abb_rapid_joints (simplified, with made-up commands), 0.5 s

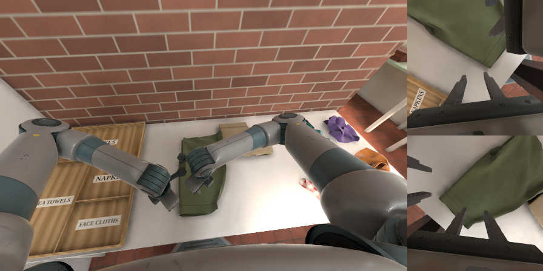R joints 64 19 -98 130 57 -97 71, 368 -33 921, 8 -4 -100, 65 -76 8, 52. L joints 73 28 -115 141 52 -86 67, 329 118 914, 8 3 -100, -78 -62 -8, 52. Torso joints 849. Base. Head -7 51. Camera 132 -8 1569, 63 -7 -78, -11 -99 0
T_ROB_R: MoveAbsJ [64.0,18.8,-98.4,129.5,56.7,-96.9,70.8], v10, fine, tool0;
T_ROB_R: g_MoveTo 52.0;
T_ROB_L: MoveAbsJ [72.7,27.8,-114.7,140.8,51.6,-86.4,67.5], v10, fine, tool0;
T_ROB_L: g_MoveTo 52.0;
Set_torso [849.2];
Set_base [0.0,0.0,0.0];
Set_head [-6.5,50.6];

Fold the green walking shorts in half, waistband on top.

T_ROB_R: MoveAbsJ [65.5,18.3,-106.9,135.7,51.0,-95.9,56.9], v80, fine, tool0;
T_ROB_L: MoveAbsJ [73.4,21.4,-119.6,142.0,47.0,-87.4,58.2], v60, fine, tool0;
Set_torso [848.1];
Set_base [0.0,0.2,0.0];
